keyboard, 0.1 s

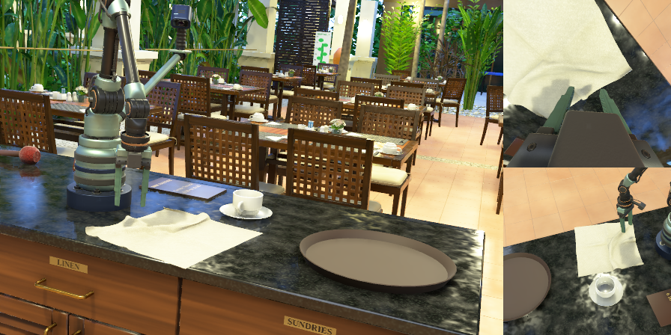R -266 420 1420, -5 99 9, -97 -3 -24, 50. Camera 492, 2 21 98, 100 -8 0

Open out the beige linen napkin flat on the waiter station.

> d8 w4 q4
